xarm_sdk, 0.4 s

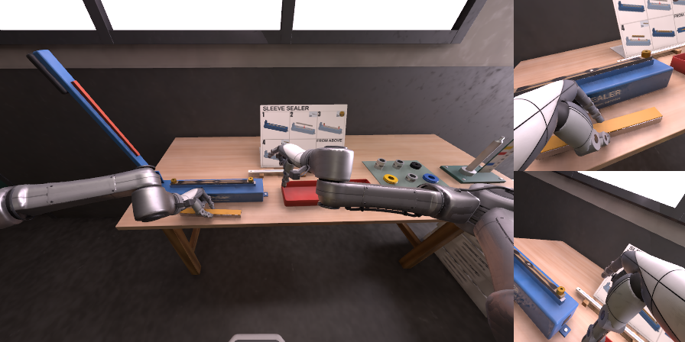R 605 -69 167, 29 31 -91, 87 31 39, 72, tips 9 -9 133, 17 111 134, 6 47 80, -11 43 72. L 535 173 22, 2 -44 -90, -100 -2 -1, 8, tips 16 -33 134, 18 -66 136, 7 -49 68, -11 -47 60. Base. Head 0 40. Camera 140 0 552, 76 0 -65, 0 -100 0
right.set_servo_cartesian([605.1, -68.5, 167.4, 156.9, -9.9, 114.1])
right.set_gripper_position(591)
right.move_thumb(8.8, -9.4, 133.2)
right.move_index(16.8, 111.0, 134.2)
right.move_middle(6.5, 46.9, 80.4)
right.move_ring(-10.7, 43.2, 71.6)
left.set_servo_cartesian([534.9, 173.0, 22.1, -179.5, -26.0, -88.9])
left.set_gripper_position(65)
left.move_thumb(15.7, -33.0, 133.7)
left.move_index(17.5, -65.6, 135.5)
left.move_middle(7.0, -48.7, 68.0)
left.move_ring(-11.1, -46.8, 60.2)
base.move(0.0, 0.0, 0.0)
head.move(0.0, 40.0)

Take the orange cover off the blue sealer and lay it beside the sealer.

right.set_servo_cartesian([605.3, -68.5, 167.0, 156.9, -10.0, 114.1])
right.set_gripper_position(387)
right.move_thumb(11.9, 7.5, 134.1)
right.move_index(16.3, 90.8, 131.8)
right.move_middle(6.5, 46.6, 80.4)
right.move_ring(-10.4, 43.2, 72.2)
left.set_servo_cartesian([534.9, 172.8, 21.4, -179.6, -26.0, -88.8])
left.set_gripper_position(80)
left.move_thumb(15.7, -32.0, 133.7)
left.move_index(17.7, -66.9, 135.7)
left.move_middle(7.0, -48.8, 68.0)
left.move_ring(-11.1, -46.9, 60.2)
base.move(0.0, -0.2, 0.0)
